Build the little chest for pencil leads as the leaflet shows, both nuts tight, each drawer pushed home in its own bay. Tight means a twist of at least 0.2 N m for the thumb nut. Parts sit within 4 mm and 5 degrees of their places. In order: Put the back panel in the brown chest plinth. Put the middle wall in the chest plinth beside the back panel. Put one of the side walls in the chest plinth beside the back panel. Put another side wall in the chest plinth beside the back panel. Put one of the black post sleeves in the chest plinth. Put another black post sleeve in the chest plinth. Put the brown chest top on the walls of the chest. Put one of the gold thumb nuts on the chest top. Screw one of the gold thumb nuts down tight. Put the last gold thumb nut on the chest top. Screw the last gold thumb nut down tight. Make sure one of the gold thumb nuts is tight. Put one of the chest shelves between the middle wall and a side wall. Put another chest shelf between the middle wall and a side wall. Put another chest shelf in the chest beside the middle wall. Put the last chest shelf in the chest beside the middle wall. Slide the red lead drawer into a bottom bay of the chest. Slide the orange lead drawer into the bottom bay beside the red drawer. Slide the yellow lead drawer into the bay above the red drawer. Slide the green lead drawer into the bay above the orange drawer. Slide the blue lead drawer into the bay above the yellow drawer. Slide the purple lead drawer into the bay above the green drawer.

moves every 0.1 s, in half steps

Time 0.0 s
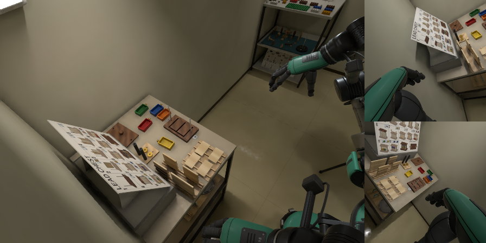C550 R580618374500600500406500534096t515488623i521606624m504606625r487607622l472604602e646637392 L517622267500600500594500466096t515512623i521394624m504394625r487393622l472396602e559639209

hold
R502494500 L502494500
R504484498e504486498 L504482500e504486500
R506472497500500502500e506474497 L506470497500500502500e508474499
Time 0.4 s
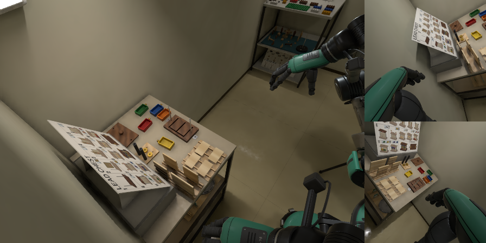C550 R580615374500600500406500534096t515488623i521606624m504606625r487607622l472604602e646636391 L518619267500600500594500466096t515512623i521394624m504394625r487393622l472396602e559638210

R508460497e508464497 L508458497e510464499
R508454497e505458495 L506454497e511460505
R504446498e501450492 L504446500e511454511
R500448500e501452492 L502450500500500500500e511456511
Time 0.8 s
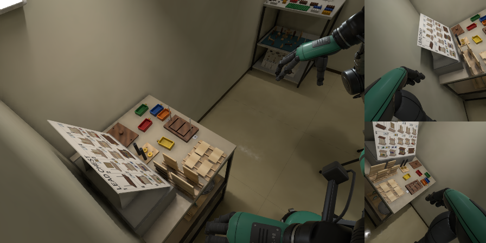C550 R581604373499600500406499534096t515488623i521606624m504606625r487607622l472604602e647626390 L519608267499600500594501466096t515512623i521394624m504394625r487393622l472396602e562628211

R500452500e505454493 L500452500e511456509
R500458500e509456495 L498458500e511458505
R500458500502500502500e509456495 L500458500e510458503
R500458500e509456495 L500458500e510460503
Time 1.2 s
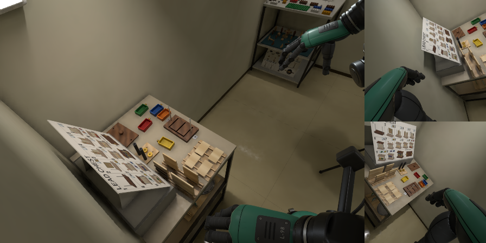C550 R581595373498600500406498534096t515488623i521606624m504606625r487607622l472604602e649616389 L519598267499600500594501466096t515512623i521394624m504394625r487393622l472396602e564618212

R500454500500500500500e507454493 L500456500e513456507
R498458502e507456493 L500460500e511460505
R498462500e507458495 L498462500e511462505
R498462500e507458495 L498460500e511460505
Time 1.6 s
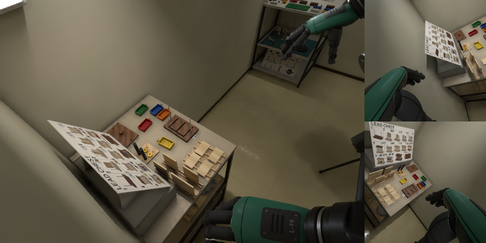C550 R581585373499600500406499534096t515488623i521606624m504606625r487607622l472604602e650606387 L519589267499600500594501466096t515512623i521394624m504394625r487393622l472396602e567609214

R500460500e505458495 L500460500e511460505
R500458500e505456493 L500460500e511458507
R498460500e505458493 L498460500e511460507
R498464500e503462496 L498464500e509464509
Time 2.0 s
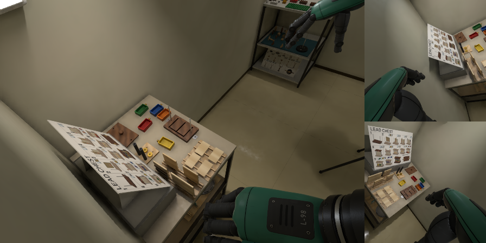C550 R581577373499600500406499534096t515488623i521606624m504606625r487607622l472604602e651597386 L519580267499600500594501466096t515512623i521394624m504394625r487393622l472396602e569600215

R498464500e503460496 L498464502e509464509
R498462500500500500500e503460494 L498464502500500500500e509462511
R498466500e501464494 L498466500e507466511
R496474500500500498500e502470498 L498472500500500500500e505474509
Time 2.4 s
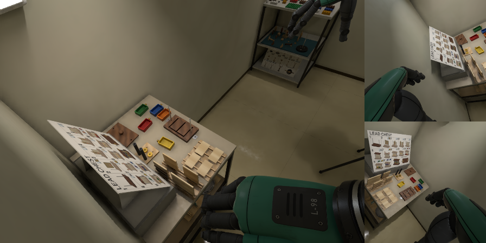C550 R580569373499600500406499534096t515488623i521606624m504606625r487607622l472604602e652588384 L518573267499600500594501466096t515512623i521394624m504394625r487393622l472396602e571592217

R496482502e504476502 L496482502e501482506
L496494500
L498502500
hold
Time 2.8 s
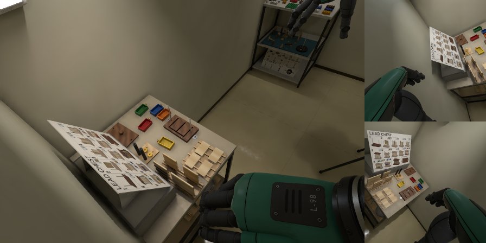C550 R580568374500600500406500534096t515488623i521606624m504606625r487607622l472604602e653585385 L517572267500600500594500466096t515512623i521394624m504394625r487393622l472396602e571591218

hold
R500496498
hold
B500497502
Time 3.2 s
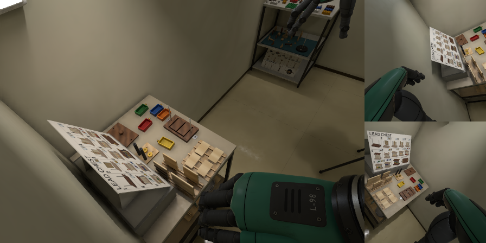C550 R579568374500600500406500534096t515488623i521606624m504606625r487607622l472604602e652585385 L517572267499600500594500466096t515512623i521394624m504394625r487393622l472396602e571590218

R502498500 B501492505
B502485509
B504478513
B505471517
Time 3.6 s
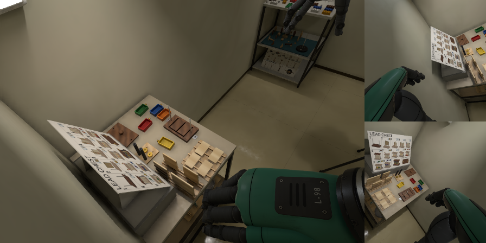C550 R578568378500600500405500531096t515488623i521606624m504606625r487607622l472604602e650585390 L519572269499600500595501469096t515512623i521394624m504394625r487393622l472396602e574590222

B506464521
B506459525
B508454528
B509449530
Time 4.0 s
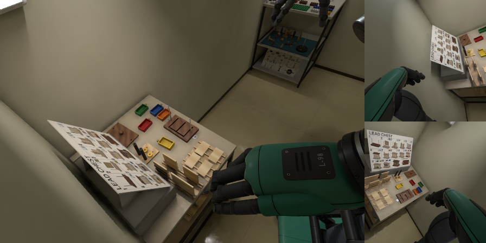C550 R573568389500600500403500524096t515488623i521606624m504606625r487607622l472604602e644585406 L523572277499600500597501477096t515512623i521394624m504394625r487393622l472396602e580590233

B509444533
B510441535
B511438537
B511436538
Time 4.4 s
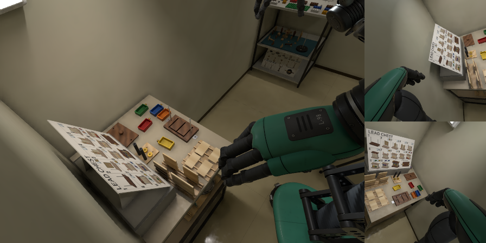C550 R564568405500600500401500513096t515488623i521606624m504606625r487607622l472604602e634585429 L526572288499600500599501488096t515512623i521394624m504394625r487393622l472396602e588590249

L498500500500500498500 B512435539
B512435539
B511435539
B511436538
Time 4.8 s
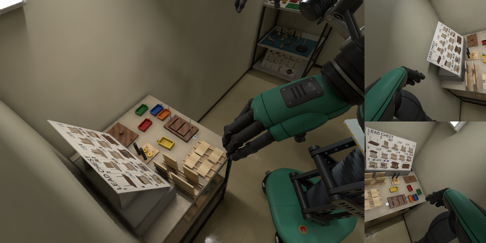C550 R552568421500600500400500501096t515488623i521606624m504606625r487607622l472604602e619585452 L529572300500600500600500499096t515512623i521394624m504394625r487393622l472396602e595590269

B511438537
B511441536
B510444534
B509447531
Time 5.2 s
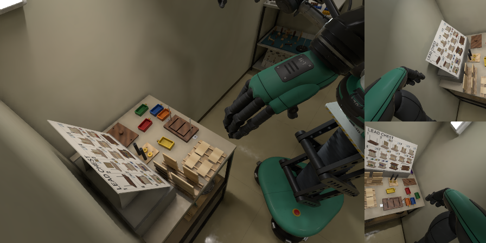C550 R540568433500600500400500490096t515488623i521606624m504606625r487607622l472604602e603585472 L530572311500600500599500510096t515512623i521394624m504394625r487393622l472396602e599590287

B508452528
B507458525
B506464522
B505469519
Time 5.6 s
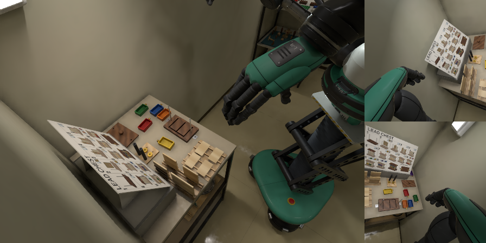C550 R531568442500600500401500483096t515488623i521606624m504606625r487607622l472604602e590585485 L530572318500600500598500517096t515512623i521394624m504394625r487393622l472396602e601590301

B504476515
B502483510
B501490506
B501495503
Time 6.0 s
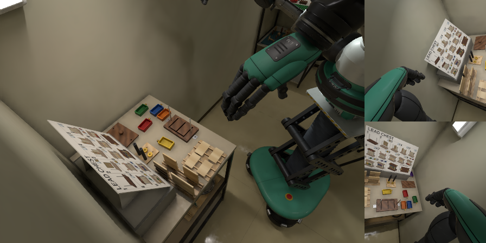C550 R528568444500600500402500480096t515488623i521606624m504606625r487607622l472604602e585585491 L530572321500600500598500520096t515512623i521394624m504394625r487393622l472396602e602590307

B502493507
B505485516
B509475526
B513466535
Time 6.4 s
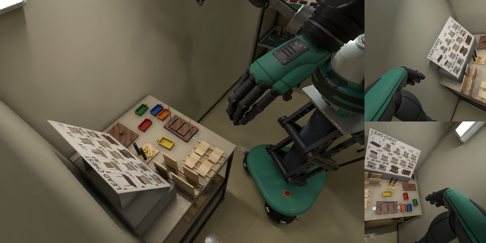C550 R522567442499600500403500474096t515488623i521606624m504606625r487607622l472604602e577585493 L531572319500600500597500526096t515512623i521394624m504394625r487393622l472396602e602590310

B516458543
B519451551
B521445558
B523442562
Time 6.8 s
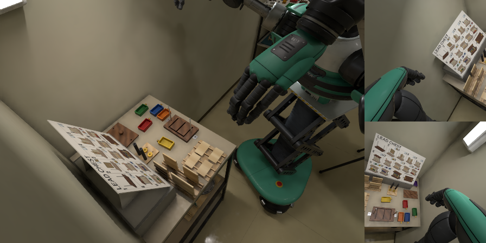C550 R503568440500600500409500459096t515488623i521606624m504606625r487607622l472604602e551585498 L532572320500600500591500541096t515512623i521394624m504394625r487393622l472396602e604590321

B524439564
B525437566
B525438566
B524440563
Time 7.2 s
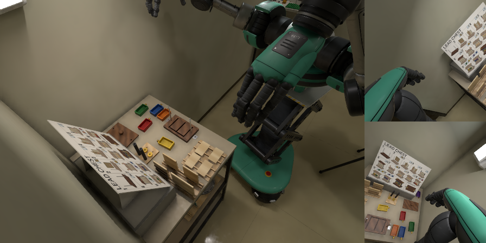C550 R480568433500600500418500442096t515488623i521606624m504606625r487607622l472604602e517585499 L532572321500600500581500558096t515512623i521394624m504394625r487393622l472396602e603590335

B522444559
B520449554
B517455547
B514463539
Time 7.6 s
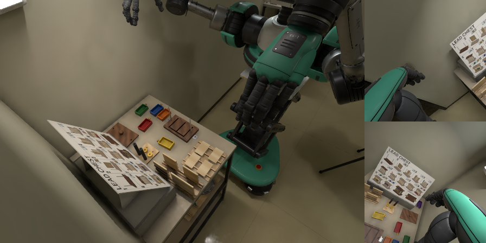C550 R463568423500600500428500430096t515488623i521606624m504606625r487607622l472604602e488585494 L532572321501600500571500570096t515512623i521394624m504394625r487393622l472396602e601590347

B510471529
B507480520
B503490510
hold
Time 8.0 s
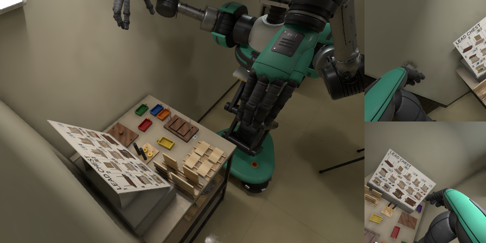C550 R458568420500600500432500427096t515488623i521606624m504606625r487607622l472604602e477585491 L532572321501600500568500574096t515512623i521394624m504394625r487393622l472396602e599590352

hold
hold
hold
hold
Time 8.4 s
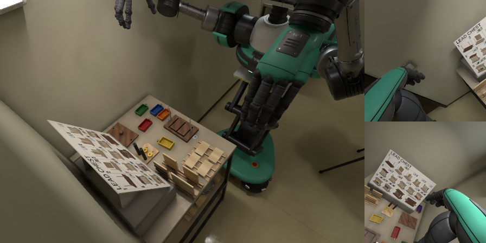C550 R459568420500600500432500427096t515488623i521606624m504606625r487607622l472604602e477585491 L533572321500600500568500574096t515512623i521394624m504394625r487393622l472396602e599590352

hold
hold
hold
hold
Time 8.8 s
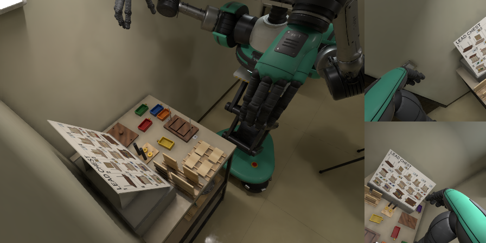C550 R459568420500600500432500427096t515488623i521606624m504606625r487607622l472604602e477585491 L533572321500600500568500574096t515512623i521394624m504394625r487393622l472396602e599590352

hold
hold
hold
hold
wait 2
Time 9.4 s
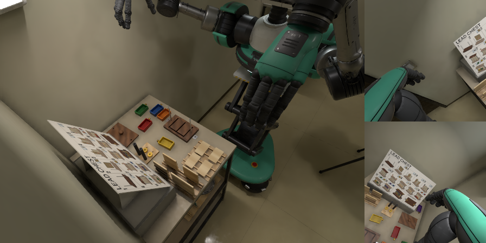C550 R459568420500600500432500427096t515488623i521606624m504606625r487607622l472604602e477585491 L533572321500600500568500574096t515512623i521394624m504394625r487393622l472396602e599590352

hold
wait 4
L494510501t500498501i500502501m500502500r500502500l500501501e506504497
L486524504t500493501i500507501m500508500r500508500l500505503e511510493
L478540505500498500500t500489501i500511501m500512500r500512500l500508504e517516488
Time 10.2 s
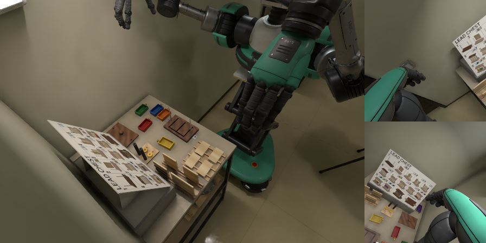C550 R459568420500600500432500427096t515488623i521606624m504606625r487607622l472604602e477586491 L531576322500600500568500574093t515507624i521400626m504399625r488398622l472399604e600591351

L472552505t500488500i500513500m500512500r500512500l501508504
L468560506500498500500t500488500i500511500m500512500r500512500l501508504
L464562506t500488500i500511500m500512500r500512500l500508503
L465562508500498500500t500486500i500512500m500512500r500512500l500509502e499532492
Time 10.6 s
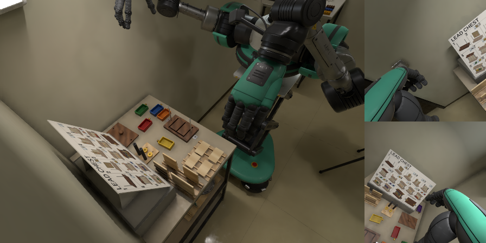C550 R459568420500600500432500427096t515488623i521606624m504606625r487607622l472604602e477585491 L524589323501600500567500575062t515492624i521415626m504415625r488414622l472410609e600598349

L467560508t500487500i500512500m500512500r500512500l500511501
L469558508500498500500t500489500i500512500m500512500r500512500l500513500
L466560506t500491500i500511500m500512500r500512500l500511500
L464560506500498502500t500492500i500505500m500505500r500505500l500510500
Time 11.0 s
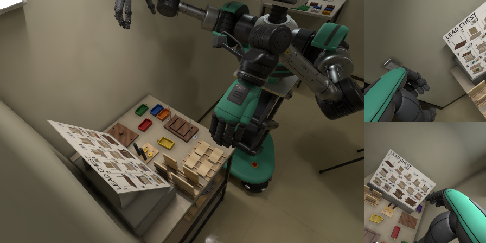C550 R459568420500600500432500427096t515488623i521606624m504606625r487607622l472604602e477585491 L516602324501600500566500576034t515478624i521430626m504429625r488429622l472425609e599605348

L467560508t500498500i500504500m500504500r500504500l500505500
L467560508500498500500t500497500l500504500
L467560508500496500500t500498499i500503499
L464560506t501489498i500507499m500504499l500501500
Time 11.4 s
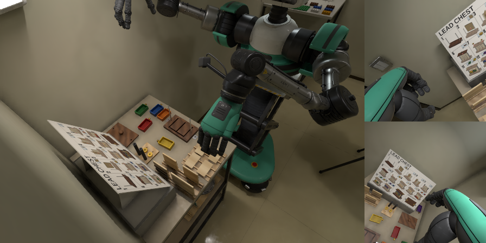C550 R459568420500600500432500427096t515488623i521606624m504606625r487607622l472604602e477585491 L509615326500600500564500577027t515474624i521433625m504432625r488431622l472430609e597612348

L464562506500498500500t500499500i500501500m500501500
L464562506t500494499i500503499m500502499
L464562506500498500500t499504501i500496500m500498500
L466560506e487520506
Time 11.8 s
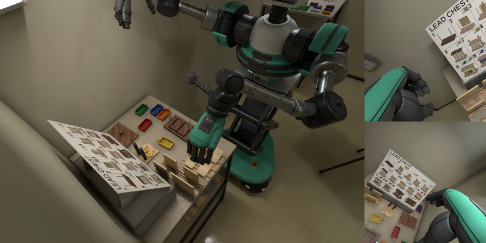C550 R459568420500600500432500427096t515488623i521606624m504606625r487607622l472604602e477585491 L501629327501600500563500578022t515471624i521434625m504433625r488432622l472430609e593618349

L466560506500498502500i500497501
L466562506
L466562506500498500500t500501500
L468560506
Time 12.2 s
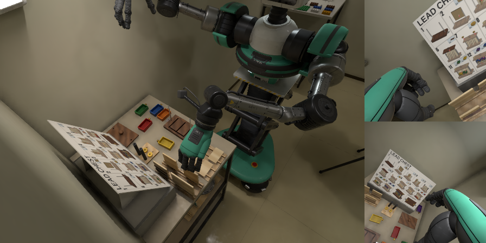C550 R459568420500600500432500427096t515488623i521606624m504606625r487607622l472604602e477585491 L493643328501600500562499579027t515474624i521432625m504432625r488432622l472430609e589623352

L469560508498498500500
L466560506
L466558506500498502500
L470550506
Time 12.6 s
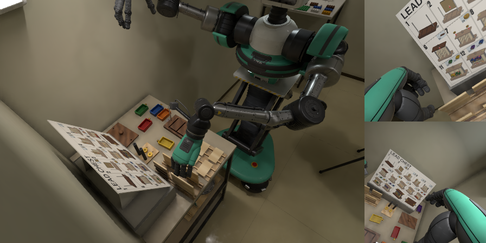C550 R459568420500600500432500427096t515488623i521606624m504606625r487607622l472604602e477585491 L486656330500600500561500579027t515474624i521433625m504432625r488432622l472430609e585627355

L476542505500498500500
L482532504498498500500
L488524503
L494512503
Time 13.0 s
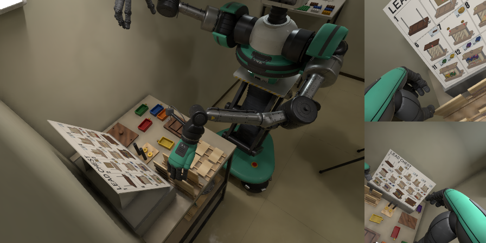C550 R459568420500600500432500427096t515488623i521606624m504606625r487607622l472604602e477585491 L482662330500600500560500580027t515474624i521433625m504432625r488432622l472430609e581630358

hold
hold
hold
hold
hold
hold
hold
hold
hold
L500500500
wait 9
L500508500t500498500i500502500m500502500r500502500l500502500
L500518500t501494499i500503499m500501500
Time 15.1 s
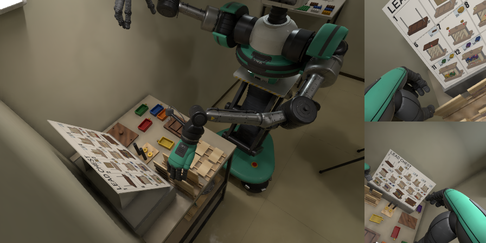C550 R459568420500600500432500427096t515488623i521606624m504606625r487607622l472604602e477585491 L482663330500600499560500580026t515474624i521433625m504432625r488432622l472430609e581630358

L500530500t500499500i500501500e504506500
L500536500t500495499i500503499m500501500
L500540500t501489497i500506499m500503499
L500544500t500499500i500500501m500500501
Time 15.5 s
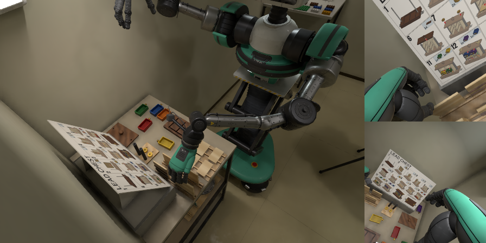C550 R459568420500600500432500427096t515488623i521606624m504606625r487607622l472604602e477585491 L482671330500600499560500580017t515467623i521437624m504434625r488433622l472432609e582633359

L500546500t500505502i500497501m500500501
L500546500t499508502
L500546500
L500542498
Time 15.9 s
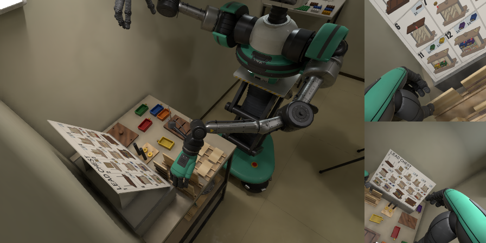C550 R459568420500600500432500427096t515488623i521606624m504606625r487607622l472604602e477585491 L482680330500600499560500580022t515471624i521434625m504434626r488433622l472432609e582637360

L500538500
L500530502
L500524502
L500516500
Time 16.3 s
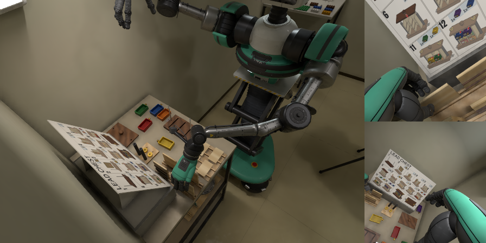C550 R459568420500600500432500427096t515488623i521606624m504606625r487607622l472604602e477585491 L482688330500600499560500580023t515472624i521434625m504434626r488433622l472432609e582640361

L500508500
hold
hold
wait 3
L502498500
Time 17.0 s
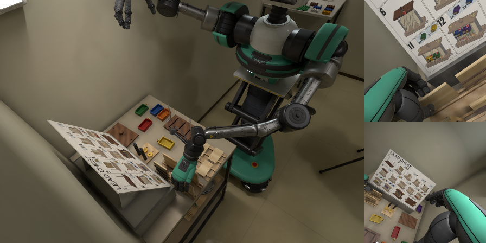C550 R459568420500600500432500427096t515488623i521606624m504606625r487607622l472604602e477585491 L482689330500600499560500580023t515472624i521434625m504434626r488433622l472432609e582640362

hold
hold
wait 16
Lt501489500i500507500m500508500
Lt504475494i500515495m500514494
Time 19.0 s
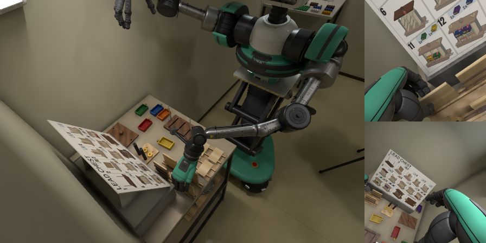C550 R459568420500600500432500427096t515488623i521606624m504606625r487607622l472604602e477585491 L482689330500600499560500580014t515467624i521438625m504438626r488433622l472432609e582640362

Lt504474493i500515495m500514493
Lt504480492i499514494m501514492
Lt505471485i499514494m501513492
Lt505470484
hold
Li499514493
hold
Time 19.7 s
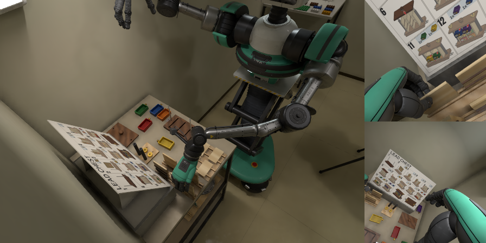C550 R459568420500600500432500427096t515488623i521606624m504606625r487607622l472604602e477585491 L482689330500600499560500580000t517458623i522443623m504443622r488433622l472432609e582640361

hold
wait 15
L500486498
L500470498
L502452500
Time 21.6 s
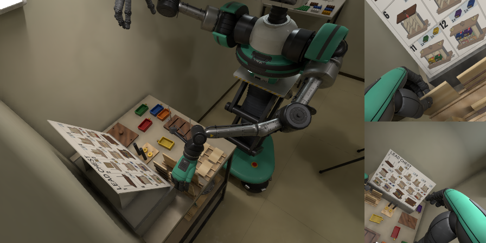C550 R459568420500600500432500427096t515488623i521606624m504606625r487607622l472604602e477585491 L482686330500600500560500580000t518458623i522443623m504444622r488433622l472432609e582639361

L502442502
L500436504e497470490
L498434504
L499434506
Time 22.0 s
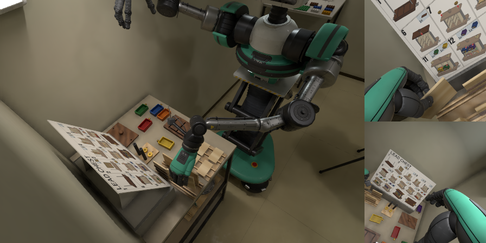C550 R459568420500600500432500427096t515488623i521606624m504606625r487607622l472604602e477585491 L482673330500600499560501580000t520457623i522442624m504445621r488433622l472432609e582634359

L499436508
L497440512
L498448518
L499458528
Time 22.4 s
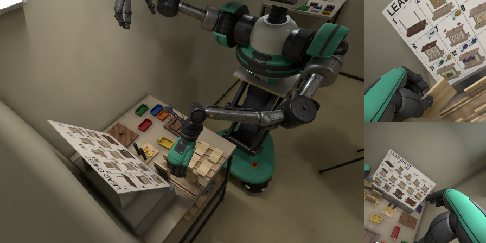C550 R459568420500600500432500427096t515488623i521606624m504606625r487607622l472604602e477585491 L482660333500600499560500580000t520457623i522441624m504445621r488433622l472432609e580629359

L499472540
L498482553502502500500
L499490561e496498502
L499496563
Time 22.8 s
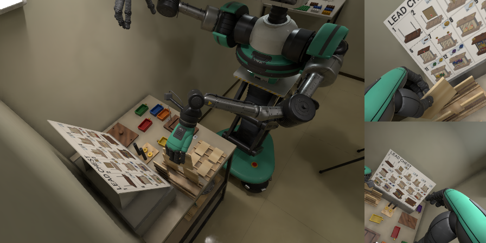C550 R459568420500600500432500427096t515488623i521606624m504606625r487607622l472604602e477585491 L481656344500600500561500579000t520457623i522441624m504446621r488433622l472432609e580628359

L499498563500502500500
L500500564
L498500567500502498500
L496502567500504498500
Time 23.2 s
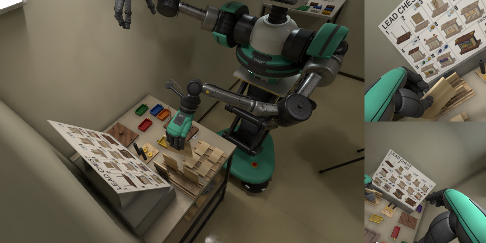C550 R459568420500600500432500427096t515488623i521606624m504606625r487607622l472604602e477585491 L481656358500600500562500579000t520457623i522441624m504446621r488433622l472432609e578630361

L496504565
L493510563502502500500
L491516559502502500500
L487520560
